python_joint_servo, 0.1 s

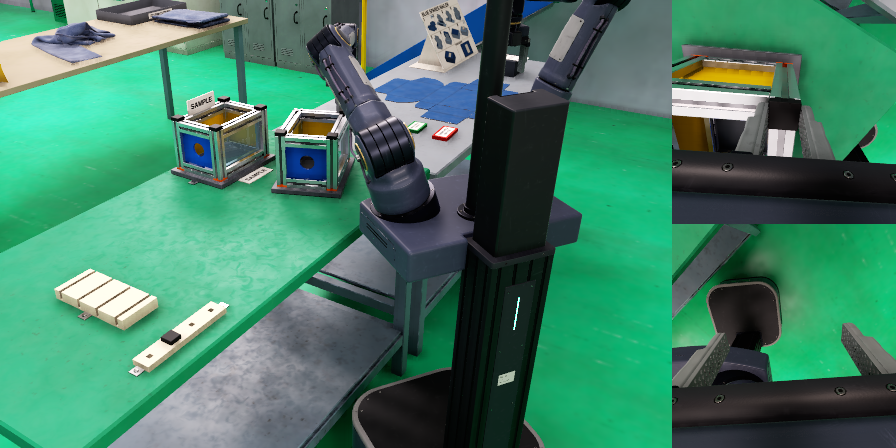R joints -14 -6 -12 106 -22 82 6, 333 -296 351, 0 0 -100, 0 -100 0, 110. L joints -8 65 26 46 -42 83 -2, 631 54 191, 0 0 -100, -54 -84 0, 29. Torso joints 595. Base. Camera -1194 837 888, 81 -33 -49, -38 -92 0
right.servo_j([-0.252, -0.110, -0.215, 1.843, -0.376, 1.432, 0.096])
right.gripper.move(0.110)
left.servo_j([-0.134, 1.131, 0.449, 0.805, -0.737, 1.443, -0.041])
left.gripper.move(0.029)
torso.move(0.595)
base.move(0.000, 0.000, 0.000)

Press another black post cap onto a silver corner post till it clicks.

right.servo_j([-0.252, -0.113, -0.214, 1.844, -0.377, 1.433, 0.097])
left.servo_j([-0.131, 1.130, 0.448, 0.814, -0.738, 1.436, -0.038])
left.gripper.move(0.044)
